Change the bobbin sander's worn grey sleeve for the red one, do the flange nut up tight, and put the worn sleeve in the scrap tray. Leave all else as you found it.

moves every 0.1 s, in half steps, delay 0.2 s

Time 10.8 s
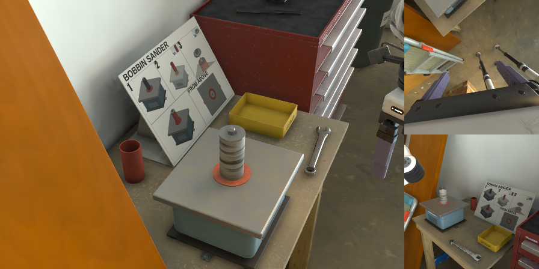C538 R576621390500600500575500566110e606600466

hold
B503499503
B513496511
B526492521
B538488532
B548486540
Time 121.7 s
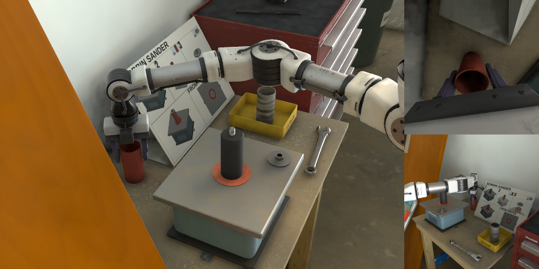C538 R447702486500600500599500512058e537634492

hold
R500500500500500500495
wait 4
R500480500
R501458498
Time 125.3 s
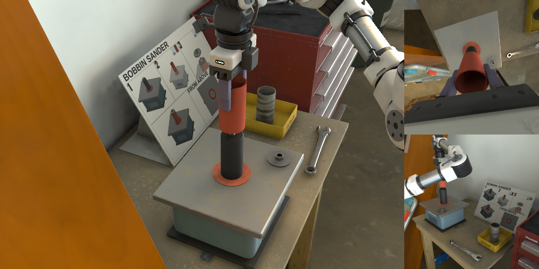C538 R512632448499600501548500587055e574600508

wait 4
R500500500
hold
hold
R500502500
R500504500
R500506500
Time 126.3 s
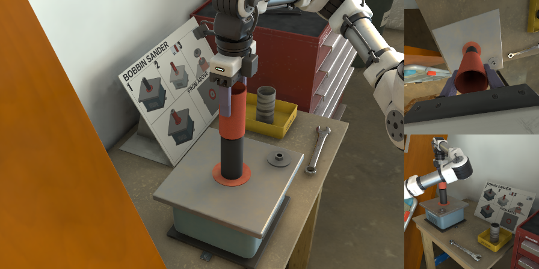C538 R512635448500600500549500587055e574602509

R500508500
R502510501
R502510501
R500508500
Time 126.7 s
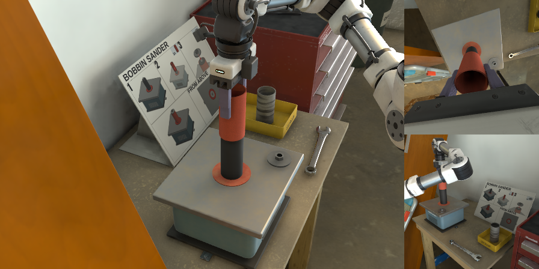C538 R512636448500600500549500587055e574602509

R499506502
hold
hold
R500500500
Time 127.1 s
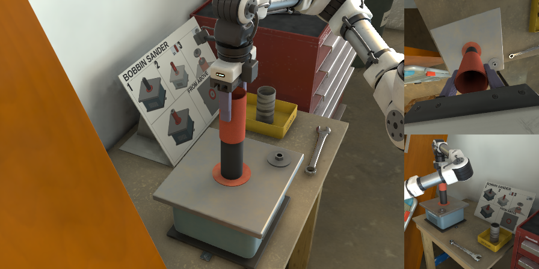C538 R512638448500600500549500587055e574603510

hold
R500502500
R500508500
R500518500
R500532500
R500542500
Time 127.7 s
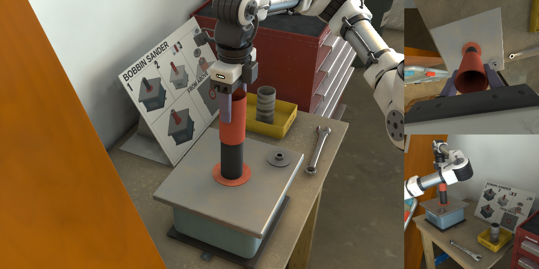C538 R512639448500600500549500587055e574604510

R500546500
R503544499
R503544499
R501544498
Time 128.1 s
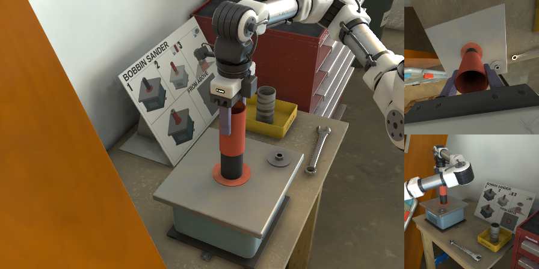C538 R512648448500600500549500587055e574608511

R502546501
R501546503
R502538501
R500528500
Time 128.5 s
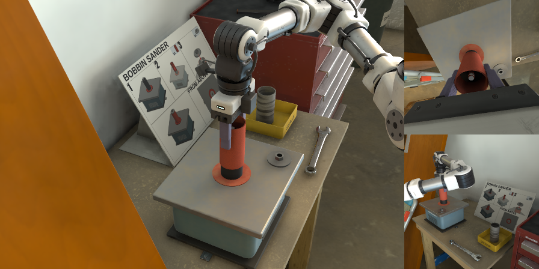C538 R512657448499600500549500587055e574612512

R500514500
hold
hold
R500502500
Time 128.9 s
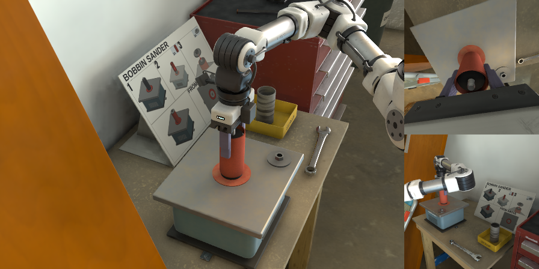C538 R512662448500600500549500587055e574615513

R500504500
R501508498
R500510500
R500510500
R500508500
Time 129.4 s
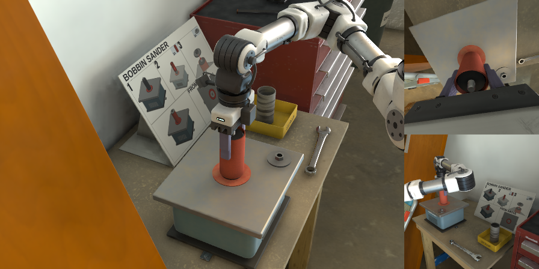C538 R512663447500600500549500587055e574616513

R500508500
R500508500
hold
hold
R500504500500500500490
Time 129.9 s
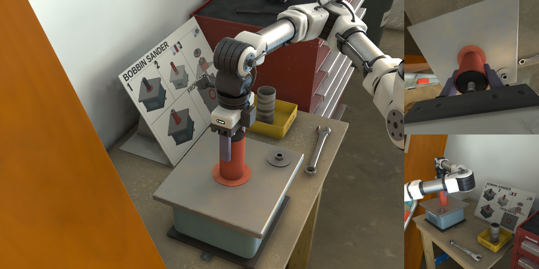C538 R512664448500600500549500587055e574616513

R500502500500500500524
hold
hold
hold
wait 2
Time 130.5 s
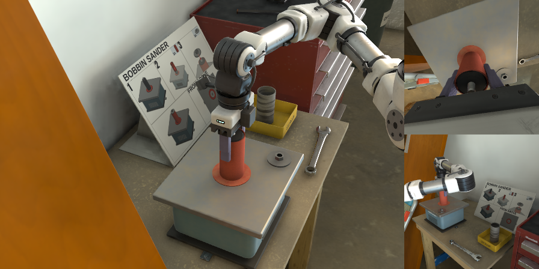C538 R512664448500600500549500587056e574616513

hold
hold
R500482500
R500462500
R502438501500498500500
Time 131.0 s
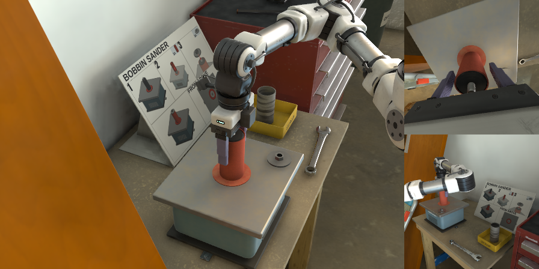C538 R512665448500600500549500587079e574617513

R501424503500494500495
R510424507500486500500e517456493
R524436512500478500487e537446495
R536456518500470500500
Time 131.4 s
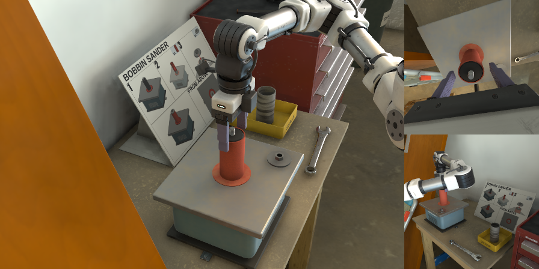C538 R513653448500600500547500588079e574611512

R545476518500466500490e545494510
R550496522501464498500e560496511
R557508525501464498489e570500512
R564520524500464500500e575514514
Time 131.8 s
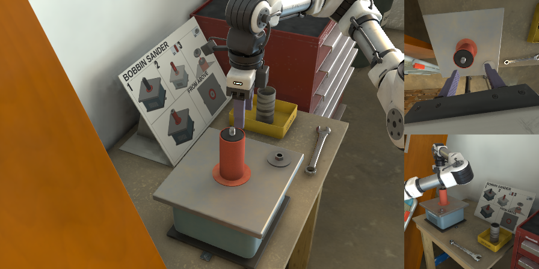C538 R519643451499600500529500596056e582605513

R565532525500464500494e582514512
R560542521501464498500
R551548516501464498500e553544511
R534562511498466499500
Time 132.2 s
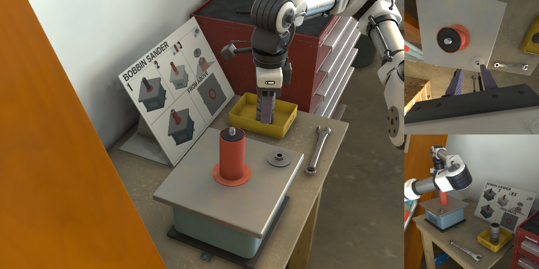C538 R532647456499600500503500600039e598607515

R522576509500470500500
R513584506501478498500
R508582502501484498500
R502568501500492500500
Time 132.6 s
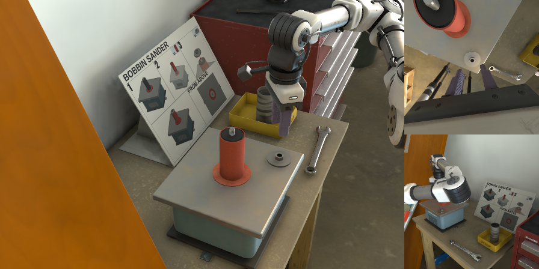C538 R540660459499600500478500598039e607618518

R500548500e506520502
R500526500
hold
hold
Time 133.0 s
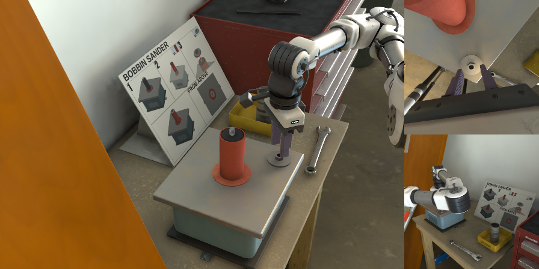C538 R541674459500600500471500596039e608627519

hold
hold
R500500500500498500500
hold
R500500500500500500500
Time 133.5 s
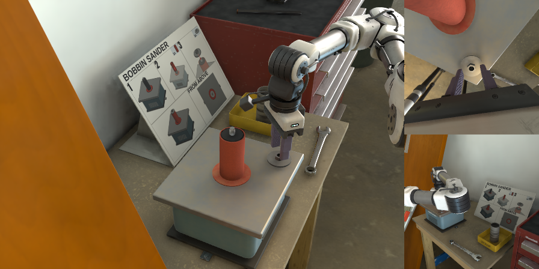C538 R541675459500600500471500596039e608627519

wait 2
R500504500
R500508500
R500512500
R500512500
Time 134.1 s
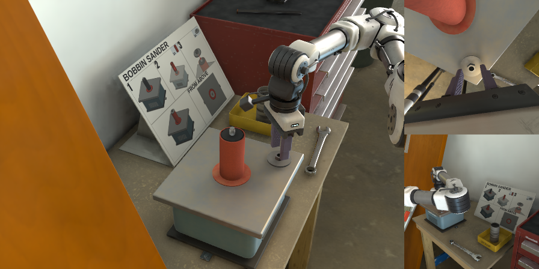C538 R541675459500600500471500596039e608627519

R503512499
R503512499
R500510500
hold
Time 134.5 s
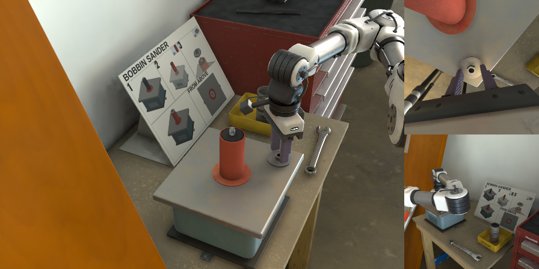C538 R541678459500600500471500596039e608628519

hold
R500500500
hold
hold
R500500500500500500461
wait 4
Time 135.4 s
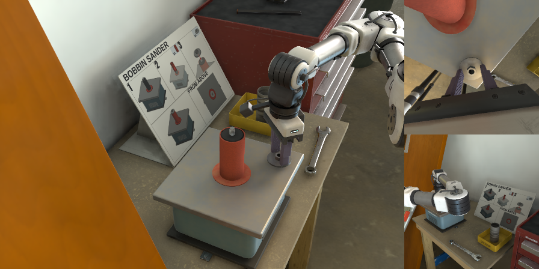C538 R541679459500600500471500596039e609629519

hold
hold
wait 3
R500484500
R500466500
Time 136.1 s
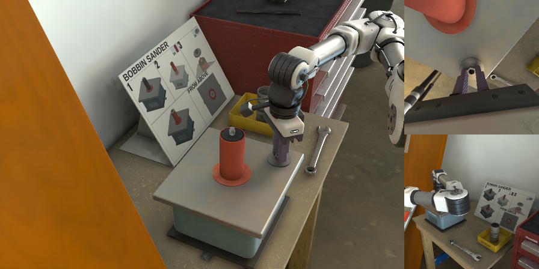C538 R541679459500600500471500596018e609629519

R496448499
R494434498
R494426498
R494424498
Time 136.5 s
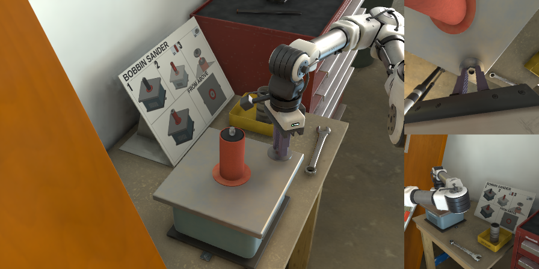C538 R541673459500600500471500596018e608626519

R492426498
R490428497
R478432491
R462438486
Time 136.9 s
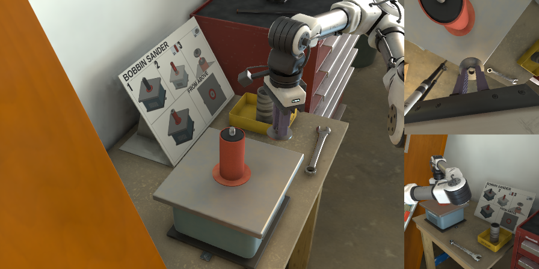C538 R540657458500600500471500596018e605618518

R448452479e441454488
R440466477
R435476475
R431484474
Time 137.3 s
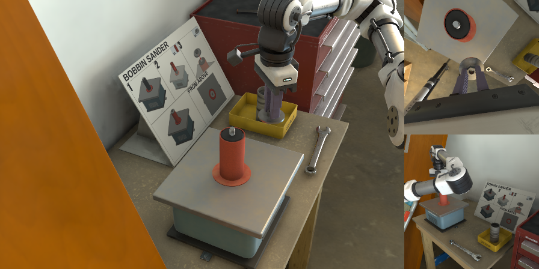C538 R533645456500600500471500596018e596609516

R429496473
R433508472
R455520482
R481528494
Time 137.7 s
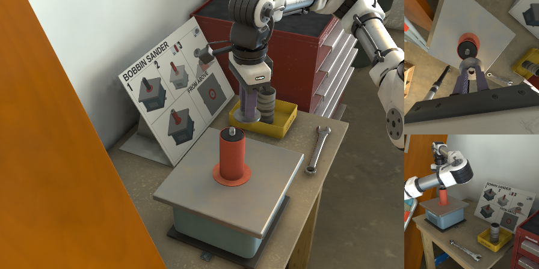C538 R518641450500600500471500596018e581603512

R496520501
Re504498501
hold
hold
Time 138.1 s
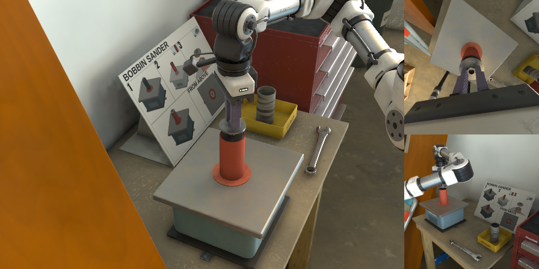C538 R512646448500600500471500596018e575605511

hold
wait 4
R501502498
R499504497
R498506499
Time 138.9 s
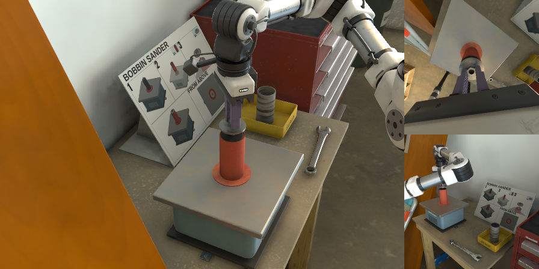C538 R512646448500600500471500596018e576604511

R498506499
R500506500
R500506500
R500506500
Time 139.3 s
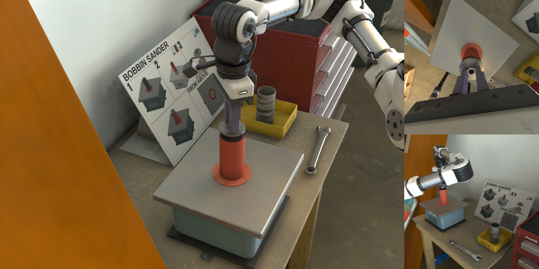C538 R512647448500600500471500596018e575604511

R500504500
hold
hold
R500502500
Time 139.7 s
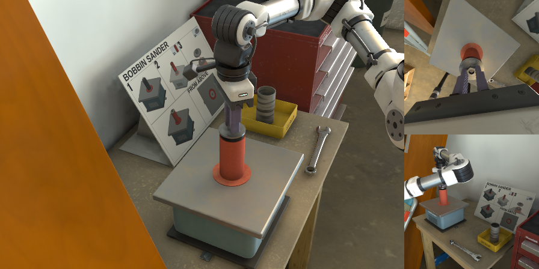C538 R512648448500600500471500596018e575605511

R500504500
R500506500
R499506502
R500506500
hold
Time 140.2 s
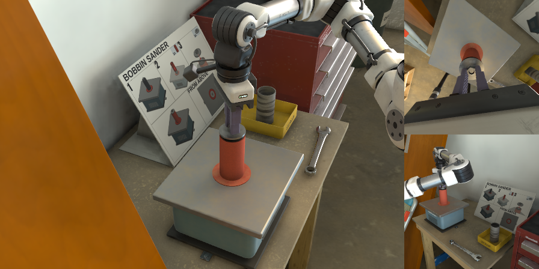C538 R512649448500600500471500596018e575605511

hold
R500506500500542500500
R500506500500584500500
R500506500500604500500
R500508500500604500500e510484495
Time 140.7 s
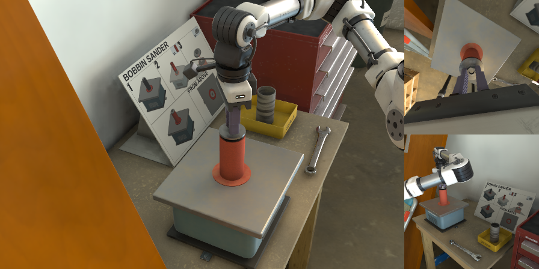C538 R512649448500600500489500599018e576604511

R500508500500604500500e505494497
R499508502500606500500e499504502
R499508502500606500500e502498501
R499508502500606500500e499504502
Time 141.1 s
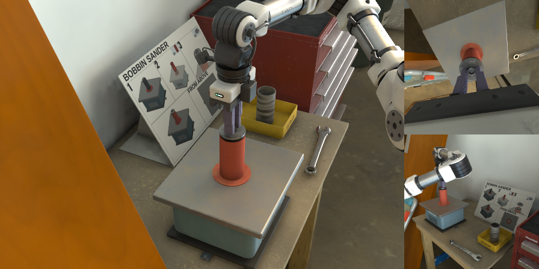C538 R512649448500600500559500581018e578599509

R500508500500606500500e502498501
R500508500500606500500e499504502
R499508502500606500500e497512503
R499508502500604500500e499508502
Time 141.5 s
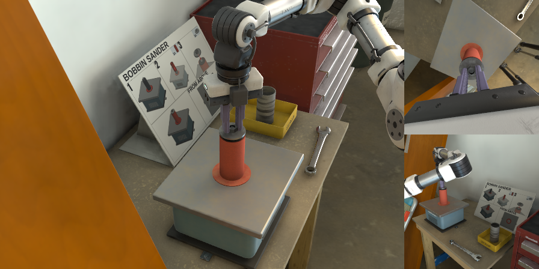C538 R512649448500600500598500519018e578599509

R499506502500604500500e501504503
R501506503500606500500e504498501
R501506503500606500500e502502501
R501506503500606500500e503498499
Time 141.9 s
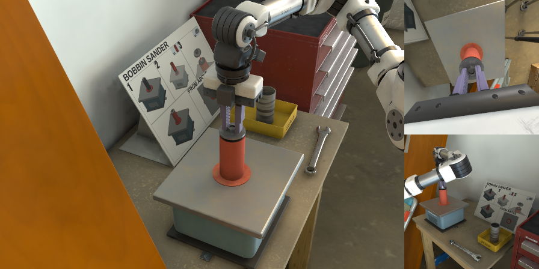C538 R512649448500600500585500447018e578599509

R502506501500606500500e500504500
R502506501500606500500e502500501
R502504501500606500500e497510503
R502504501500606500500e502500501
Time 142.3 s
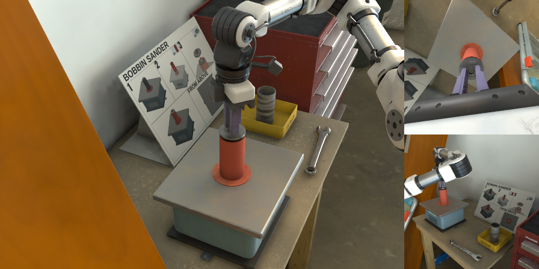C538 R512649448500600500526500403018e578599509

R502504501500606500500e499506502
R502506501500606500500e503496499
R502504501500604500500e499504502
R500504500500604500500e503494499
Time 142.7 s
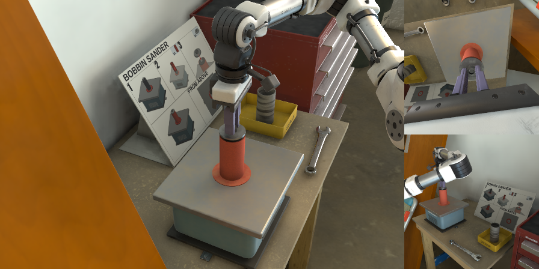C538 R512649448500600500453500412018e578599509

R500504500500606500500e499504502
R500504500500606500500e503496499
R500504500500606500500e499504502
R500504500500598500500e503496499
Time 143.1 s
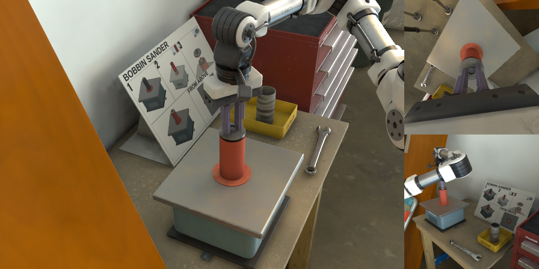C538 R512649448500600500406500467018e578599509

R500504500500564500500
R500504500500526500500
hold
hold
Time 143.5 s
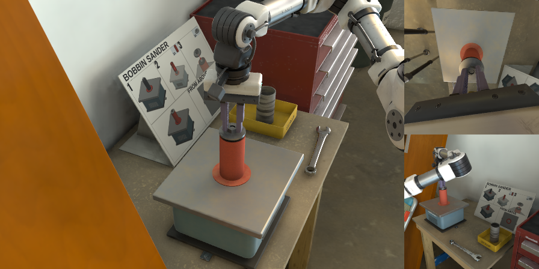C538 R512649448500600500402500522018e578598509

R500502500
R500498500
R499496502
R499494502
hold
hold
R499496502
R499500502500502500515
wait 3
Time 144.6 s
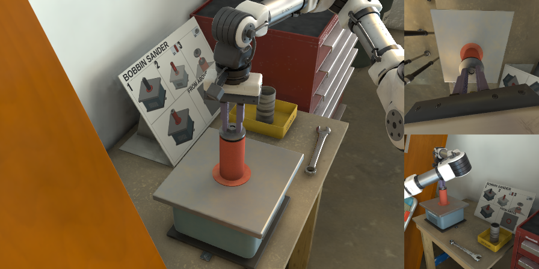C538 R512649448500600500403500523018e579597509

R500502500500492500500
R500502500500454500500
R500500500500414500500e483544514
R500500500500394500500
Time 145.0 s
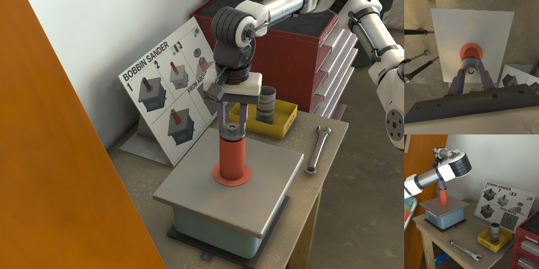C538 R512649448500600500402500518033e579598509

R501500498500388500500
R501500498500388500500e491522503
R501500498500388500500e495514503
R500500500500388500500e502498501
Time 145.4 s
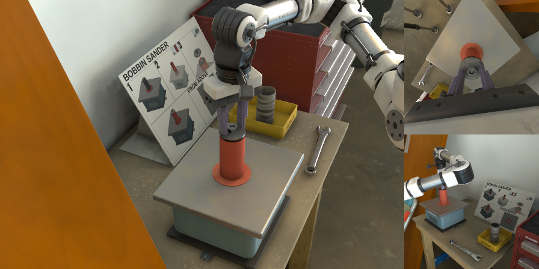C538 R512649448500600500416500445033e575607511

R500500500500388500500e497506501
R500500500500388500500e503496499
R501500498500388500500e497506501
R500500500500388500500e502496501
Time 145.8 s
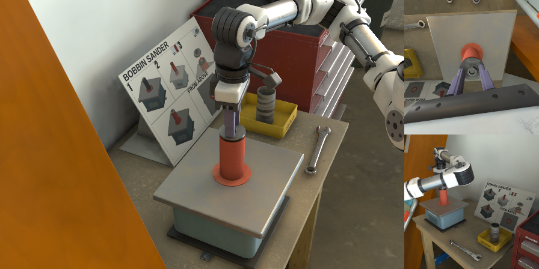C538 R512649448500600500482500402033e574608511

R500500500500388500500e497506501
R499502502500388500500e502496501
R498500499500388500500e502498501
R500500500500388500500e504492499
